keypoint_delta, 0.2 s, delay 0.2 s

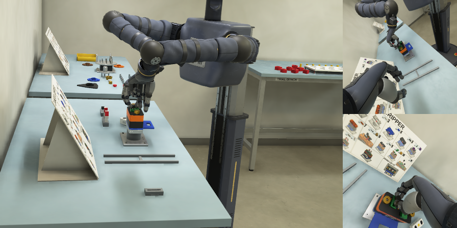R -117 480 1848, 0 100 -1, -99 0 -14, 8, tips 14 34 124, 24 57 125, 6 58 125, -10 42 56, -22 41 52. L -59 403 1537, 0 100 0, 30 0 -96, 26, tips 14 -26 124, 24 -67 125, 6 -67 125, -10 -40 66, -22 -39 60. Base. Camera 1490, 2 27 96, 100 -8 0

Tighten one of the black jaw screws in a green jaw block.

R500500500495500500504500501t500499500i500500500m500501500r500500500l500500500 L500500500501500496498500505t500500500i500500500m500500500r500500500l500500500 B500500500
